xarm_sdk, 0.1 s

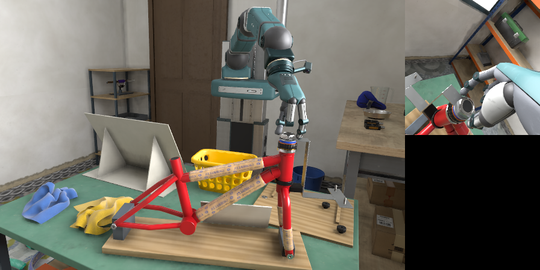R 756 352 1070, -1 0 -100, 90 43 -1, 12, tips -4 27 124, 33 63 125, 6 44 70. Base. Camera 1446 431 1234, -89 -39 -26, -40 92 2
arm.set_servo_cartesian([755.6, 351.7, 1069.6, -179.7, -0.2, 115.4])
arm.set_gripper_position(104)
arm.move_thumb(-4.1, 26.8, 124.0)
arm.move_index(33.2, 63.3, 125.2)
arm.move_middle(6.2, 43.8, 69.6)
base.move(0.0, 0.0, 0.0)

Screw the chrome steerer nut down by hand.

arm.set_servo_cartesian([755.7, 351.6, 1069.6, -179.7, -0.1, 115.4])
arm.set_gripper_position(0)
arm.move_thumb(6.9, 41.8, 123.0)
arm.move_index(26.2, 49.2, 121.2)
arm.move_middle(6.1, 43.8, 69.7)
